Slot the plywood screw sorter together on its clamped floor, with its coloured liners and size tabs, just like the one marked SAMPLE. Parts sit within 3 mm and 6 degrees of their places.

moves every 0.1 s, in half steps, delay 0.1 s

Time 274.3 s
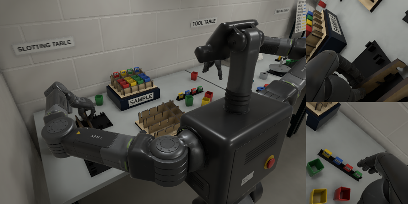C532 R579608494500600500445500584096t515488623i521606624m504606625r487607622l472604602e663564438 L415646446489598518416500446003t515464625i524446626m506446626r490460566l479460559e431600359

Lt503475490i497509496m499510495r500500497
Lt503475489i497511495m499510494r500500497l501500497
Lm499511494r500500497
Lt503477490r500500497l501499498
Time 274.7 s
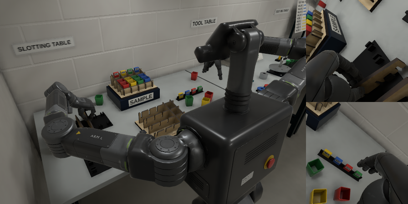C532 R579608494500600500446500584096t515488623i521606624m504606625r487607622l472604602e663564438 L415646446489598518416500446000t515461624i523446625m506446625r490460562l479460556e431600359

L500492500r500500497l500500498
L500472500r500500497l500500498
L502452499
L512438497r500499497l500499498
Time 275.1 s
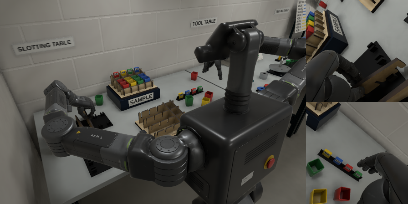C532 R579608494500600500445500584096t515488623i521606624m504606625r487607622l472604602e663564438 L415642447489598518416500446000t515461624i523446625m506446625r490460559l479460554e431598359

L529438498
L554446499e494474483
L574458497t502477490r500499499l500499499e493480474
L594468499501500497500e493486474
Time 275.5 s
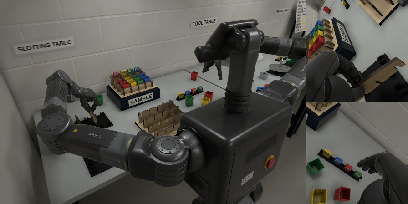C532 R579608494500600500445500584096t515488623i521606624m504606625r487607622l472604602e663564438 L425631447488598518416500446000t515461624i523445625m506446625r490459557l478459552e430593355

L604474499e494490480
L612476499r499499499l500500499e497490488
L609476499e499488491
L610476498502502496500e501484497
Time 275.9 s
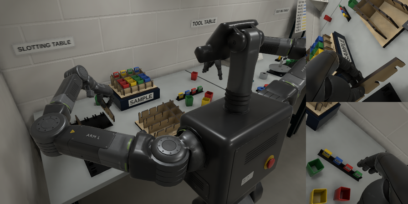C532 R579608494500600500445500584096t515488623i521606624m504606625r487607622l472604602e663564438 L446627447489598518416501446000t515461624i523445625m506446625r490458556l478458551e429591352

L610478498e503486508
L610478498e505484516
L613480498e508482523
L609478499502500499500e510478527
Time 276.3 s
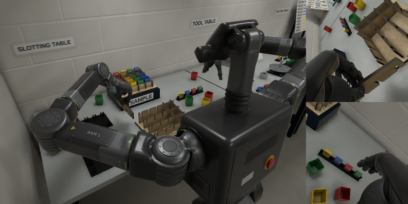C532 R579608494500600500446500584096t515488623i521606624m504606625r487607622l472604602e663564438 L469623447490598518416502446000t515461624i523445625m506446625r490458556l478458551e430587355

L612478499e512476530
L612476499502500496500
L610478498
L609482499
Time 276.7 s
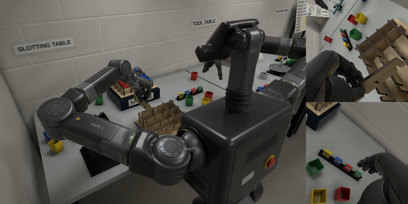C532 R579608494500600500445500584096t515488623i521606624m504606625r487607622l472604602e663563438 L491619447492598519416503446000t515461624i523445625m506446625r490458556l478458551e433582362

L609486499e529470553
L596506497e529476548
L574528497502500499500e522490538
L541542497
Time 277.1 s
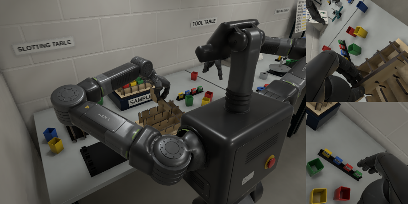C532 R579608494500600500445500584096t515488623i521606624m504606625r487607622l472604602e663563438 L511620448492598519416504446000t515461624i523445625m506446625r490458556l478458551e439578372

L514542496
L498526497
hold
hold
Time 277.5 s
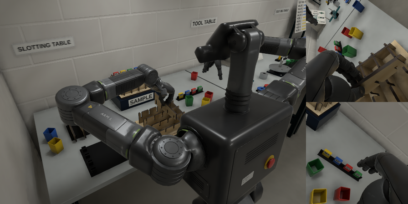C532 R579608494500600500445500584096t515488623i521606624m504606625r487607622l472604602e663564438 L513626448492598520416504446000t515461624i523445625m506446625r490458556l478458551e439580373

hold
L500504496500504500500
L500512496
L498520497500504500500
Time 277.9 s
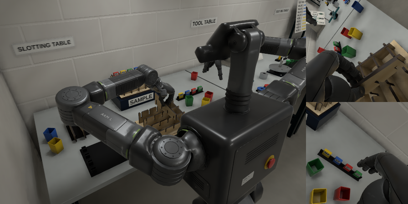C532 R579608494500600500446500584096t515488623i521606624m504606625r487607622l472604602e663564438 L513627447493598520415504448000t515461624i523445625m506446625r490458556l478458551e438581373

L498526497
L498536497
L501542497
L501540497t501478491m500511495r500499500e499516503
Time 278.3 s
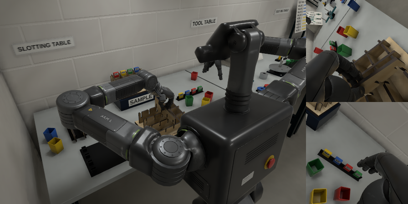C532 R579608494500600500445500584096t515488623i521606624m504606625r487607622l472604602e663564438 L513634447493598520414504448000t515461624i523445625m506446625r490458556l478458551e438585374

L501534497e498514501
L499532498e498512501
L499532498
L499530498
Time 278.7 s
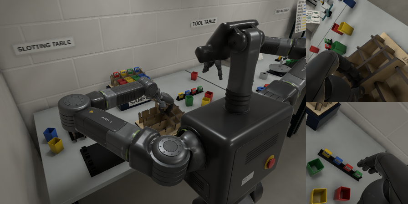C532 R579608494500600500445500584096t515488623i521606624m504606625r487607622l472604602e663564438 L513642447493598520414504449000t515461624i523446625m508446625r490457556l478458551e438588374

L499526498
L501518497
hold
hold
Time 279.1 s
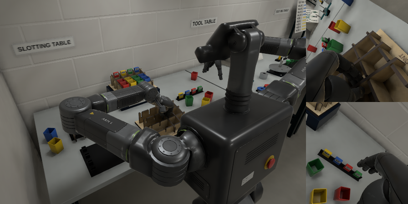C532 R579608494500600500445500584096t515488623i521606624m504606625r487607622l472604602e663564438 L513645447493598520414504448000t514461624i523446625m508446625r490457556l478458551e438590374

hold
Lt501488496i500505498m499506497
Lt500499500i500499500m500500501
Lt500501500m500499500
Lt500501500i499498500m500498500
Lt500501499i500498500m500498499
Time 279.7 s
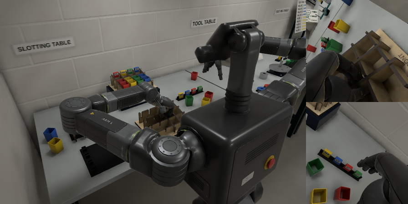C532 R579608494500600500446500584096t515488623i521606624m504606625r487607622l472604602e663564438 L513646447493598520414504449004t514464625i523444625m508445626r490457556l478458551e438590374

Lt500502500i500497500m500497500
Lt501505500i500496500m500495500r500502503l500501503
Lt501504500i501497500m499495500r500503504
Lt501502500i501498500m499497500r500502506l501502506
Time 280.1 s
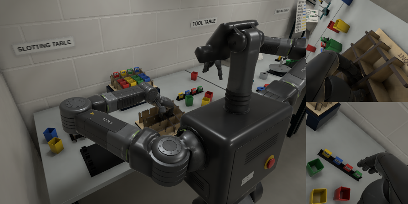C532 R579608494500600500446500584096t515488623i521606624m504606625r487607622l472604602e663564438 L513646447493598520414504449013t515468624i523440625m507439625r490459559l478459553e438590374

Li501499500r500501503l501501504
L499484498r500500502l500500503
L498462497r500500502l500500502
L496436498
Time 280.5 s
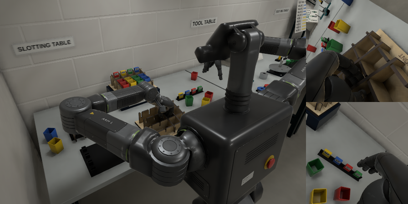C532 R579608494500600500445500584096t515488623i521606624m504606625r487607622l472604602e663564438 L513643447493598520414504449014t515468624i524439625m507438625r490460562l478460557e438589374

L495418496r500500502
L473422496r500500502l501500501e493464478
L439446494r500500502e481484460
L405472493500498500500l501500501e473502444
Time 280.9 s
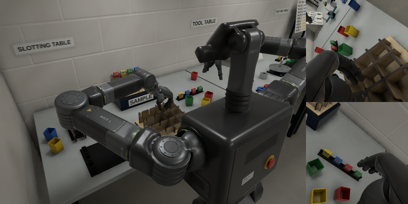C532 R579608494500600500446500584096t515488623i521606624m504606625r487607622l472604602e663564438 L507629447493598520414504449014t515468624i524439625m507438625r490460565l479461559e436583369

L389492491497498499500r500500501
L383500492
L383506492
L383504492498500501500
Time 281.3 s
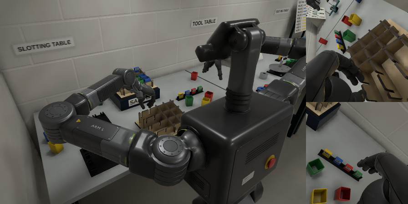C532 R579608494500600500445500584096t515488623i521606624m504606625r487607622l472604602e663563438 L484628446493598519415504448014t515468624i524439625m507438625r490460566l479461559e431588358

L382506491e486510457
L384508490498498501500e490510466
L382506491498498501500e493512474
L383506492e495512482
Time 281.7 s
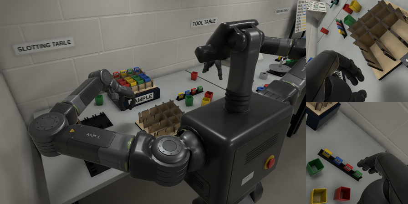C532 R579608494500600500446500584096t515488623i521606624m504606625r487607622l472604602e663564438 L460630444493598518415503447014t515468624i524439625m507438625r490460566l479461559e428591350

L385506491498500501500
L382506491497498502500
L383506492
L385506491
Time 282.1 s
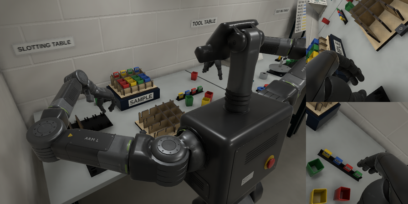C532 R579608494500600500446500584096t515488623i521606624m504606625r487607622l472604602e663564438 L437631442492598516416502446014t515468624i524439625m507438625r490460566l479461559e428593349

L385508491e505500526
L387510492498500501500e509496537
L390514492
L410520494498498504500
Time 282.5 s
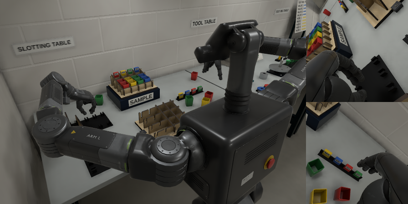C532 R579608494500600500446500584096t515488623i521606624m504606625r487607622l472604602e663564438 L413634441492598516415502447014t515468624i524439625m507438625r490460566l479461559e430593356

L442528495
L470524498
L489512498
L499502498500500500500
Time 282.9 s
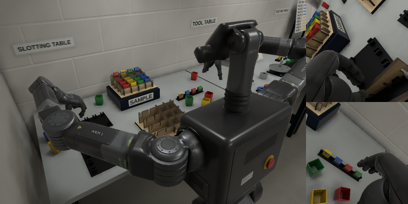C532 R579608494500600500446500584096t515488623i521606624m504606625r487607622l472604602e663564438 L405638441491598515416501446014t515468624i524439625m507438625r490460566l479461559e432595362

hold
hold
L503510498
L505522497499500503500
L504530495
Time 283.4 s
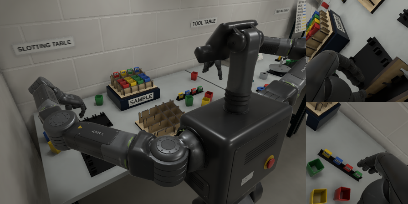C532 R579608494500600500445500584096t515488623i521606624m504606625r487607622l472604602e663564438 L406640441491598515416501446014t515468624i524439625m507438625r490460566l479461559e431596361

L503528498
L501528497
L499522498
L499514498
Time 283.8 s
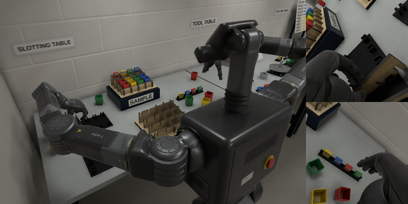C532 R579608494500600500446500584096t515488623i521606624m504606625r487607622l472604602e663564438 L406646440490598515416500446014t515468624i524439625m507438625r490460566l479461559e431599361

hold
hold
hold
Lt500495500i500504500m500505500
hold
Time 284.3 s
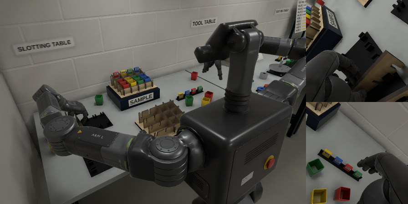C532 R579608494500600500445500584096t515488623i521606624m504606625r487607622l472604602e663564438 L406648440490598515416500446014t515468624i524439625m507439625r490460566l479461559e431600361

Lt500495500i500504500m500505500
Lt500495500i500504500m500505500
Li500504500m500506500
Lt500501500i500505500m500501500
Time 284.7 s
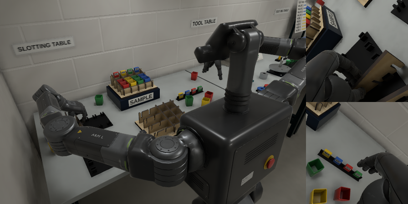C532 R579608494500600500445500584096t515488623i521606624m504606625r487607622l472604602e663564438 L406648440490598515416500446003t515463625i524445626m507445626r490460566l479461559e431599361

L502498499t501490496i499503498m499504497r500500499
L502496499t502480492i498506497m499508495r500500497l500500497
L501482497t503473489i497509496m499511494
L501460497t503476490i498510496r500500497
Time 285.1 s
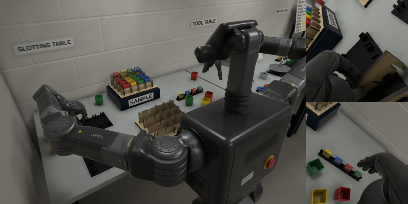C532 R579608494500600500445500584096t515488623i521606624m504606625r487607622l472604602e663564438 L406647440490598514416500446001t515461624i524445625m507445625r490460564l479460558e431599361

L503442498500496500500i498511495r500500497l501499498e498470494
L511434498500490500500m498512494l501499498e494466483
L521440499500482500500r500500497l501499498e491472463
L531458499500474500500l500500498e487484451
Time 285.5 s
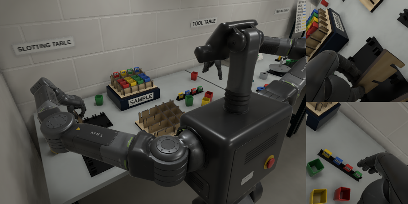C532 R579608494500600500445500584096t515488623i521606624m504606625r487607622l472604602e663564438 L408635440489598514420499441000t515461624i524445625m506445625r490460560l479460555e430593357

L537474498502466499500r500499497l500500498e483490444
L542484499501462497500e488492441
L544490498501460497500r500499498l500499498
L545488500502460499500
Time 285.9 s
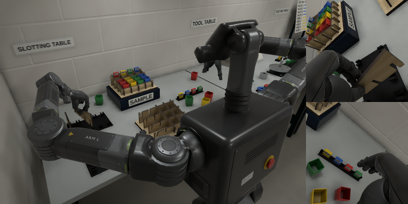C532 R579608494500600500445500584096t515488623i521606624m504606625r487607622l472604602e663564438 L414632440487599511434500425000t515461624i524445625m506446625r490459558l479459553e428591346

L547492498502460499500
L547488498502460499500t502477490r500499499
L545490500502460499500
L543490501502460499500
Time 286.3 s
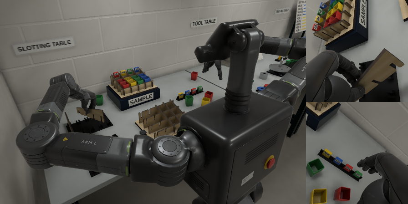C532 R579608494500600500446500584096t515488623i521606624m504606625r487607622l472604602e663564438 L423630440484598508458501409000t515461624i524445625m506446625r490458557l478459552e427589339

L543492501500460500500r499499499
L545492500500458500500e502474496
L545490500502460499500
L545490500502460499500
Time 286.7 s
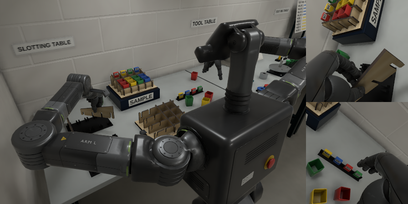C532 R579608494500600500445500584096t515488623i521606624m504606625r487607622l472604602e663564438 L432629441483598504485501401000t515461624i524445625m506446625r490458556l478458551e427585338

L544490498500460500500
L542492499500458500500
L543490501500458500500
L543492501500460500500
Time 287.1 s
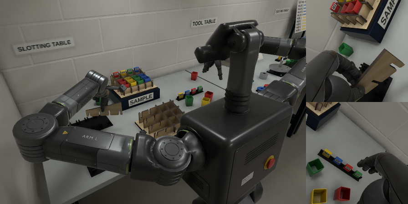C532 R579608494500600500446500584096t515488623i521606624m504606625r487607622l472604602e663564438 L441627440482598499514502401000t515461624i524445625m506446625r490457556l478458551e428581343

L543492501500460500500
L544492498502460499500e513478546
L545490500502460499500e518472550
L542492499500460500500
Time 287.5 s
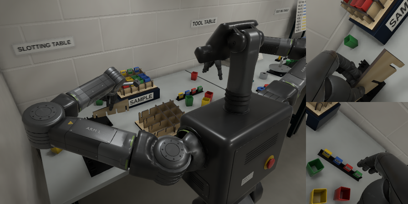C532 R579608494500600500446500584096t515488623i521606624m504606625r487607622l472604602e663564438 L450626441483598495540502409000t515461624i524445625m506446625r490457556l478458551e431577351

L542492499500460500500
L542490499500460500500
L542490499500460500500
L542492499500460500500
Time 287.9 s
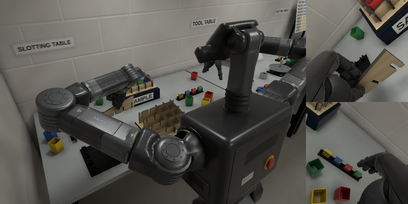C532 R579608494500600500445500584096t515488623i521606624m504606625r487607622l472604602e663564438 L458625441485598491564503423000t515461624i524445625m506446625r490457556l478458551e435573363

L542492499500458500500
L542492499500460500500e541476559
L542492499500460500500e550458556
L542490499500460500500e556442547
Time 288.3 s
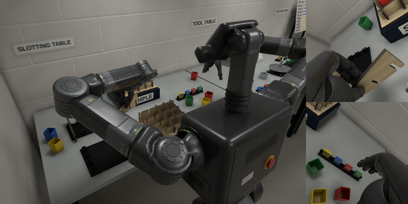C532 R579608494500600500446500584096t515488623i521606624m504606625r487607622l472604602e663564438 L467623441488598487583503444000t515461624i524445625m506446625r490457556l478458551e443568374

L542490499500460500500e563442545
L541490497498460501500e565446541
L541492497498460501500e567448538
L541490497500460500500e562464536
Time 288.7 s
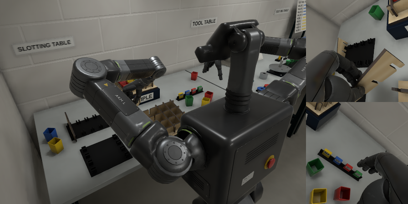C532 R579608494500600500446500584096t515488623i521606624m504606625r487607622l472604602e663564438 L476622441492598484595503470000t515461624i524445625m506446625r490457556l478458551e456557383

L541490497500460500500e558474534
L541492497500460500500e559478533
L542490499500460500500t501478491r500499500e557480530
L541492497500460500500e559482529
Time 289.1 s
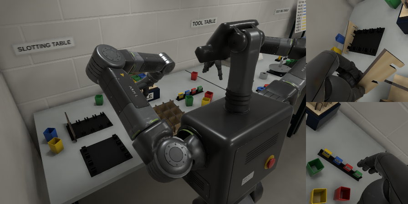C532 R579608494500600500445500584096t515488623i521606624m504606625r487607622l472604602e663564438 L485621441496598483600504498000t515461624i524445625m506446625r490457556l478458551e468552389

L532492498500468500500e551482520
hold
L503498498500496500500
L498498497
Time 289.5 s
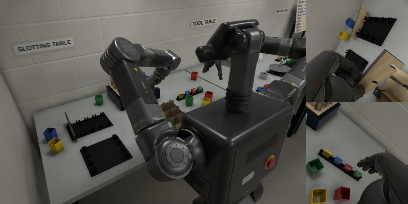C532 R579608494500600500446500584096t515488623i521606624m504606625r487607622l472604602e663563438 L490620441499598482599504516000t515461624i524445625m506446625r490457556l478458551e474550391

hold
hold
hold
L517496496500484500500
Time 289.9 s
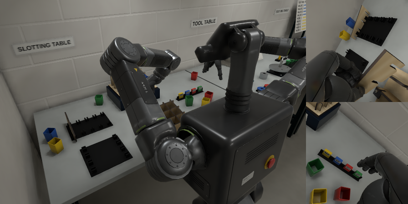C532 R579608494500600500445500584096t515488623i521606624m504606625r487607622l472604602e663563438 L490620441499598482599504516000t515461624i524445625m506446625r490457556l478458551e474550391

L531494497500468500500e521518525
L544492498500460500500e517534534
L541496497500460500500e518532531
L538508497500462500500
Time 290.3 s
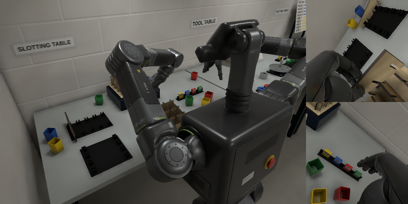C532 R579608494500600500446500584096t515488623i521606624m504606625r487607622l472604602e663563438 L498619441503598482592504539000t515461624i524445625m506446625r490457556l478458551e477554397

L534520497500466500500
L521534496500478500500
L508540497e496534517
L501528497e492530513
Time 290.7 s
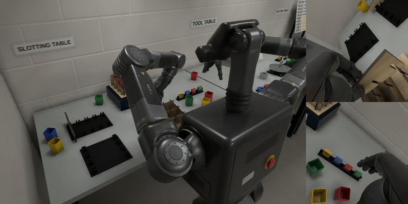C532 R579608494500600500446500584096t515488623i521606624m504606625r487607622l472604602e663563438 L503625441506598483584505554000t515461624i524445625m506446625r490457556l478458551e480560401

L498510497
hold
hold
hold
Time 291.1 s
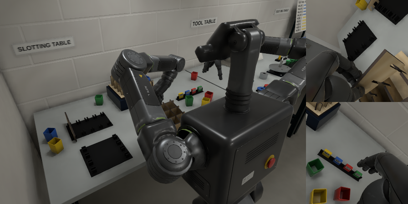C532 R579608494500600500445500584096t515488623i521606624m504606625r487607622l472604602e663563438 L503627441506598483584504554000t515461624i524445625m506446625r490457556l478458551e478561401

hold
L499498498
L498498497
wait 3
L498504494
L501512490e492514503
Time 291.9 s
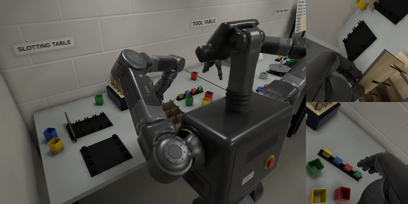C532 R579608494500600500445500584096t515488623i521606624m504606625r487607622l472604602e663563438 L503627440506598483584504554000t515461624i524445625m506446625r490457556l478458551e478561401

L500520493e493522507
L500526496e491528508
L499534498e492532510
L500544496e492540513
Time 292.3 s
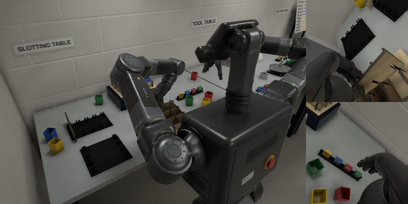C532 R579608494500600500445500584096t515488623i521606624m504606625r487607622l472604602e663563438 L503633440506598483584504554000t515461624i524445625m506446625r490457556l478458551e476567403

L500540496e494544513
L498536497e495536510
L499532498e498528508
L499530498e498530508
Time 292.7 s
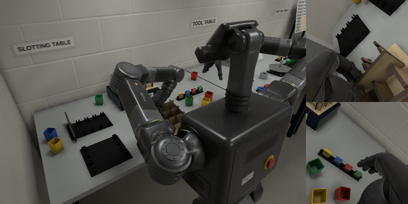C532 R579608494500600500445500584096t515488623i521606624m504606625r487607622l472604602e663563438 L503641440506598483584504554000t514461624i524446625m506445625r490457556l478458551e474574404

L501532497e495538508
L500528496
L498516497
hold
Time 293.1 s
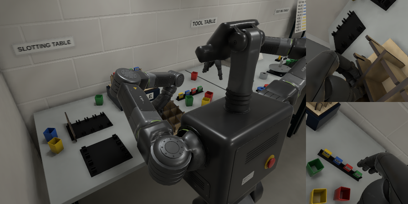C532 R579608494500600500445500584096t515488623i521606624m504606625r487607622l472604602e663563438 L503646440506598483584504554000t514461624i524446625m506446625r490457556l478458551e473579405

hold
L499506498
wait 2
Lt502483494i498508497m500509496
L499508498t501494498i499503499m500503499
Lt500501500i500499500m500499500
